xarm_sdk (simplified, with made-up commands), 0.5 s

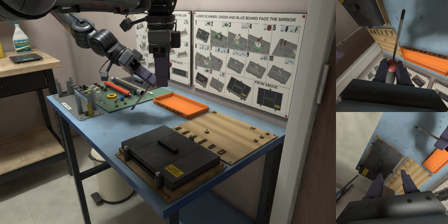R 227 -183 198, 0 0 -100, 70 72 0, 48. L 305 -24 136, 45 -68 -58, 50 73 -47, 27. Base. Camera -147 -679 385, 56 72 -41, 78 -62 -3
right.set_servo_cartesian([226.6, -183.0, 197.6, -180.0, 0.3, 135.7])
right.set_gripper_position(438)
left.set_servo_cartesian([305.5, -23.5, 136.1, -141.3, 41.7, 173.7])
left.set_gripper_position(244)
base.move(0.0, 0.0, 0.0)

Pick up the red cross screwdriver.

right.set_servo_cartesian([252.8, -120.3, 235.0, -179.9, 0.0, 137.1])
left.set_servo_cartesian([287.6, -50.5, 152.3, -140.3, 72.2, 174.4])
left.set_gripper_position(89)
